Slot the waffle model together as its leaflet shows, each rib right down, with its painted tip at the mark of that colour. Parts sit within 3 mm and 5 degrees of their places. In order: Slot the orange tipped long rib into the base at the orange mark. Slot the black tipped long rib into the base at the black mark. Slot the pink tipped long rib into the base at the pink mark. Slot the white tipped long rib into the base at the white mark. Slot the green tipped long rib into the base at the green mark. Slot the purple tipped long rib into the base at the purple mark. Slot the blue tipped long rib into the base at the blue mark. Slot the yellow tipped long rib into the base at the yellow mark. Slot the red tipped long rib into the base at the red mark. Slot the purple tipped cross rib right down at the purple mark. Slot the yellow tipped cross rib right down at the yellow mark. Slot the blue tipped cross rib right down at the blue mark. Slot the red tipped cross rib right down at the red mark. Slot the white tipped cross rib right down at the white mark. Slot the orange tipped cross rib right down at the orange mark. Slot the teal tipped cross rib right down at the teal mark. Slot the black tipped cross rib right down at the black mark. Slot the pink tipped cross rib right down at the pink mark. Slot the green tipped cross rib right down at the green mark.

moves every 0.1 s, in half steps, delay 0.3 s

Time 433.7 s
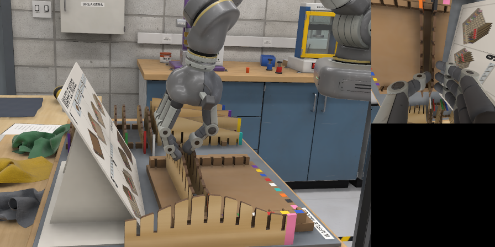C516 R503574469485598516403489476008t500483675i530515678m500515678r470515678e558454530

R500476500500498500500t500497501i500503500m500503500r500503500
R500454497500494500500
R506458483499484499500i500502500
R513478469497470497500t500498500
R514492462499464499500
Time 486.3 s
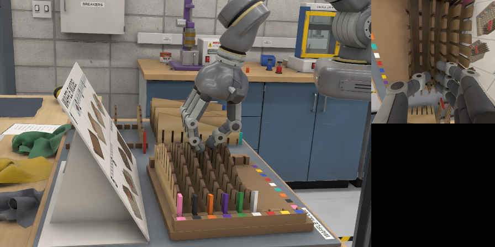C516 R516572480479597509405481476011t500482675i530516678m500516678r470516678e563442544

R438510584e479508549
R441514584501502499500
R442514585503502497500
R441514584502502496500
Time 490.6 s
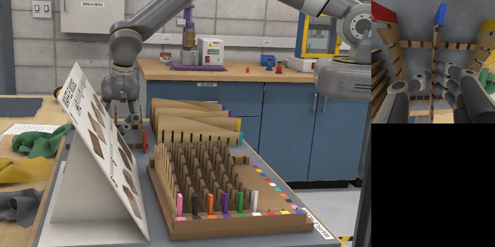C516 R453596569489598515402492481007t500484676i530514678m500514678r470514678e538473585

Rt500521489i500489495m500490495r500489495
Rt500529484i500485493m500486493r500485493
R500498500
R500490500e502498509
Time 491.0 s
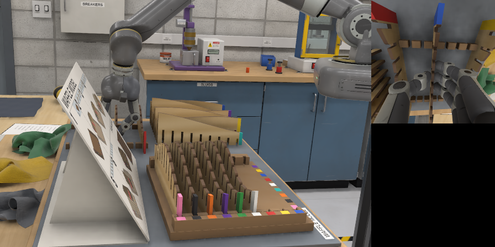C516 R453596569489598515402492481002t500486676i530511678m500511678r470511678e538473585

R500480500t500526486
R501470501
R501466501
R501474499
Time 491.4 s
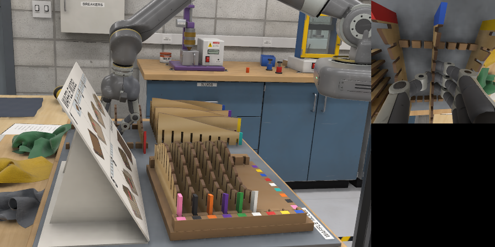C516 R453595569489598515402492481000t500487675i530510678m500510677r470510678e538472586

R500486500
hold
hold
hold
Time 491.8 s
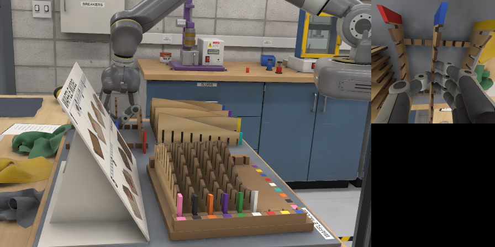C516 R453589569489598515402492481000t500487675i530510678m500510677r470510678e540469586

R512482489
R528462474
R544444457
R555438444
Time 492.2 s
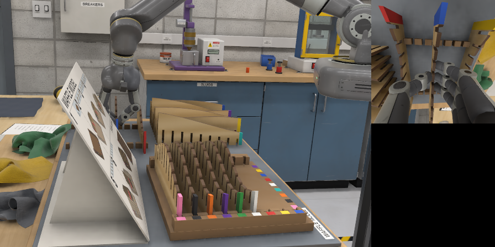C516 R453588569489598515402492481000t500487675i530510678m500510677r470510678e540469586

R559438440
R564444439501498499500
R569456437
R572470434501500499500e535456476
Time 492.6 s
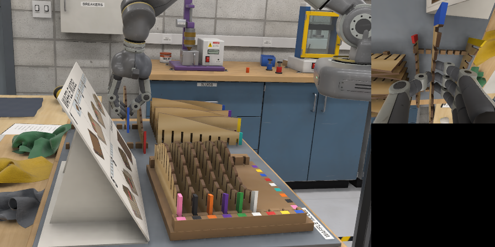C516 R465575557488598515402491481000t500487675i530510678m500510677r470510678e549453582

R575478431501500499500e532464476
R575482431
R575482431501498499500
R575480431
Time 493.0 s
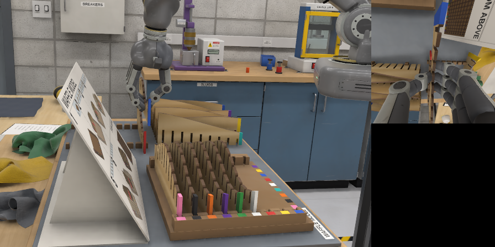C516 R478568545488598516402491480000t500487675i530510678m500510677r470510678e555445577

R574482430
R572486431501500499500
R575490431
R578494431e523484471
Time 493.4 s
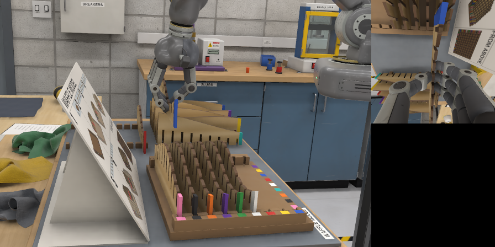C516 R495563529488598517403491479000t500487675i530510678m500510677r470510678e563437571

R580498430500498500500e517490471
R577502430e513494467
R573506428501498499500e509500462
R570510428e505504458
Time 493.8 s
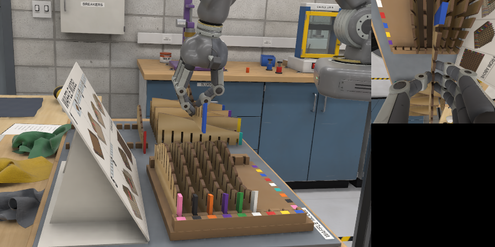C516 R512562514488598517403491479000t500487675i530510678m500510677r470510678e569433563

R572516431e501508456
R572524434501500501500e496512455
R571536435
R571544435500498500500
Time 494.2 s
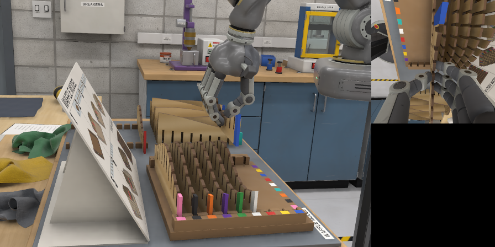C516 R528563498487598518403492477000t500487675i530510678m500510677r470510678e571432555

R569546437
R565544441
R550540454
R532536470
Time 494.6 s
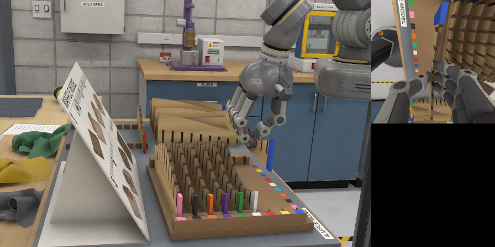C516 R544572484487597519403491477000t500487675i530510678m500510677r470510678e570436543

R516528485500498500500
R506518495
hold
R500500500
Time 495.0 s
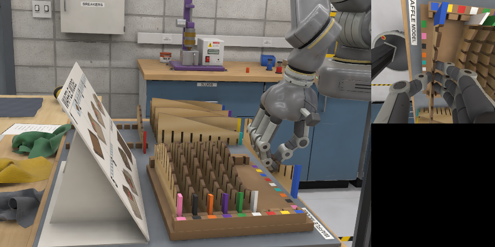C516 R554581475486597519403491476000t500487675i530510678m500510677r470510678e568443531

hold
hold
hold
R500500500499500501500
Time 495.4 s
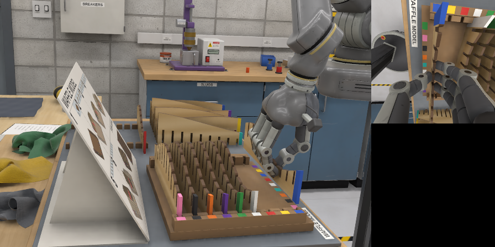C516 R554582474486597519403491476000t500487675i530510678m500510677r470510678e568444530

R499498499497500503500
R499502499
R499506499
R499510499501500501500
R500512497
R503512494
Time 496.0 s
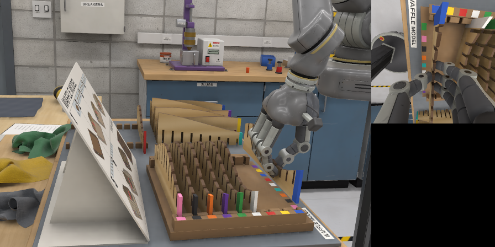C516 R554583474485597518403490476000t500487675i530510678m500510677r470510678e569444530

R503510494499500499500
R501512499493500498500
R500514500489500497500t500525487m500486494r500484493
R501510499493500498500
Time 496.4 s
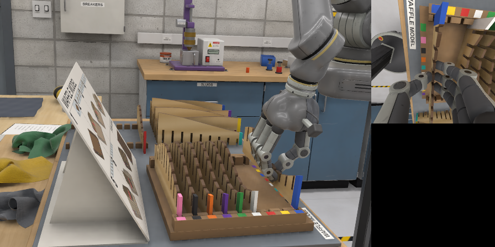C516 R554585473485597518403490476000t500487675i530510678m500510677r470510678e568446528

R502504496497500500500
R502500496
hold
hold
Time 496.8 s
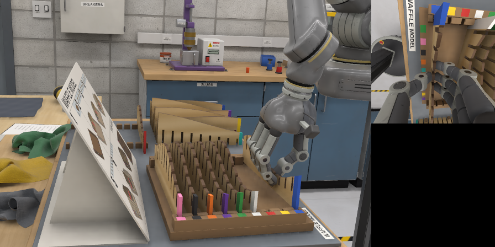C516 R554588474487598513403490477000t500487675i530510677m500510677r470511678e566446530

hold
hold
R500490506497500500500
R500482508
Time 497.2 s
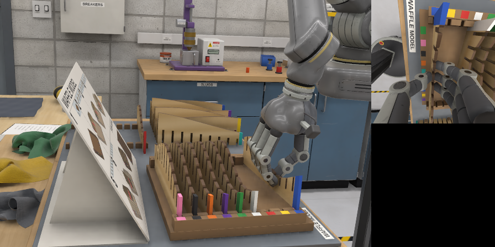C516 R554588473486598512403489477000t500487675i530510677m500510677r470510678e566445530

R498486507
R497494503500500500500
hold
R501500501
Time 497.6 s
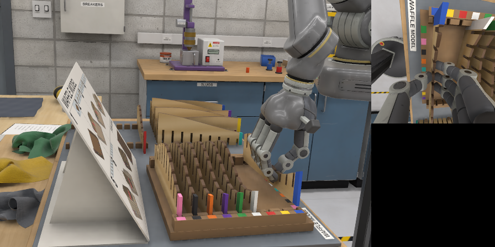C516 R554585474486599511403489477000t500487675i530510677m500510677r470510678e567444532

hold
hold
hold
R500500503
